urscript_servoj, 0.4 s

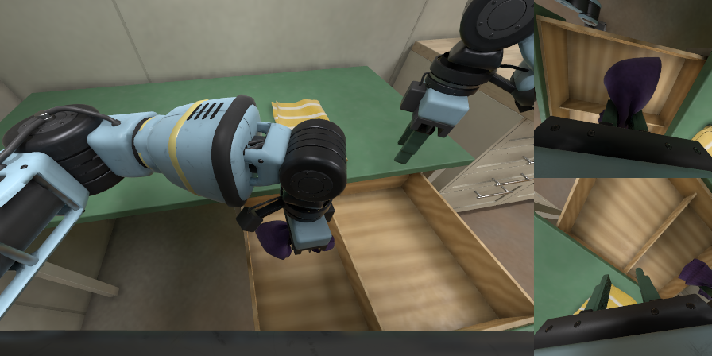R joints 126 51 -77 105 98 -105 -5, 496 -262 982, 0 0 -100, -88 48 0, 44. L joints 117 5 -86 109 88 -94 23, 363 -54 874, -2 -1 -100, 99 16 -2, 16. Torso joints 350. Base. Head 0 51. Camera 209 0 1245, 63 0 -78, 0 -100 0
servoj([2.1974, 0.8834, -1.3510, 1.8372, 1.7023, -1.8332, -0.0893]) # right
rq_move(153) # right
servoj([2.0377, 0.0920, -1.5036, 1.8966, 1.5351, -1.6378, 0.3941]) # left
rq_move(218) # left
set_torso([0.350])
set_base([0.000, 0.000, 0.0000])
set_head([0.0013, 0.8895])

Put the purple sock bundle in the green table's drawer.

servoj([2.1960, 0.8841, -1.3514, 1.8379, 1.7016, -1.8316, -0.0897]) # right
servoj([2.0360, 0.0194, -1.5064, 1.8557, 1.5277, -1.6292, 0.4602]) # left
rq_move(236) # left
set_base([0.000, 0.000, 0.0001])
